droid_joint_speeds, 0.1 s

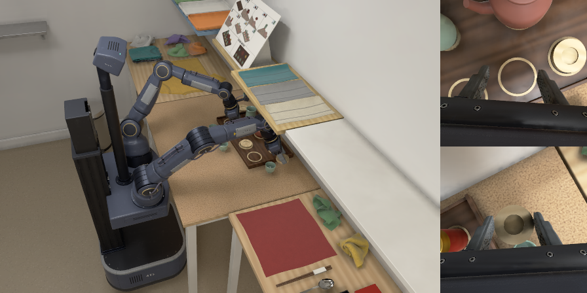R joints 1 40 12 61 -48 59 42, 689 -271 887, 49 -20 -85, -38 -93 0, 59. L joints -17 38 7 75 -26 54 7, 600 46 862, 35 -16 -92, -42 -91 0, 72. Torso joints 315. Base. Camera -40 -1308 1993, 28 70 -65, 94 -34 3

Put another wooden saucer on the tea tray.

[-0.34, -0.13, -0.17, 0.36, -0.16, 0.10, 0.73, 0.51, 0.49, -0.22, 0.11, 0.12, 0.17, -0.08, -0.67, 0.35, 0.000, 0.000, 0.000, 0.00]
